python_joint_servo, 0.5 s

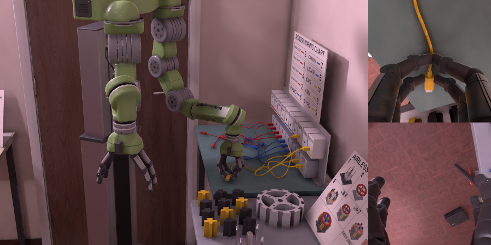R joints 63 5 88 23 111 159 44, 297 -618 297, 0 0 -100, 100 7 0, 126, tips 18 -74 147, 18 74 147, -18 74 147, -18 -74 147. L joints -25 -12 38 72 43 -122 -114, 422 32 25, -1 -1 -100, 100 -3 -1, 0, tips 19 7 143, 18 -2 142, -18 -12 145, -18 13 145. Torso joints 821. Base. Camera 847 -1629 918, -33 87 -37, 93 36 1
right.servo_j([1.096, 0.095, 1.533, 0.405, 1.934, 2.766, 0.767])
right.gripper.move(0.126)
right.move_thumb(0.018, -0.074, 0.147)
right.move_index(0.018, 0.074, 0.147)
right.move_middle(-0.018, 0.074, 0.147)
right.move_ring(-0.018, -0.074, 0.147)
left.servo_j([-0.439, -0.204, 0.665, 1.255, 0.751, -2.134, -1.989])
left.gripper.move(0.000)
left.move_thumb(0.019, 0.007, 0.143)
left.move_index(0.018, -0.002, 0.142)
left.move_middle(-0.018, -0.012, 0.145)
left.move_ring(-0.018, 0.013, 0.145)
torso.move(0.821)
base.move(0.000, 0.000, 0.000)

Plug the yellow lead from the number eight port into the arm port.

left.servo_j([-0.439, -0.219, 0.698, 1.263, 0.779, -2.179, -1.961])
left.move_thumb(0.019, -0.015, 0.130)
left.move_index(0.018, 0.028, 0.120)
left.move_middle(-0.018, 0.027, 0.119)
left.move_ring(-0.018, -0.027, 0.119)
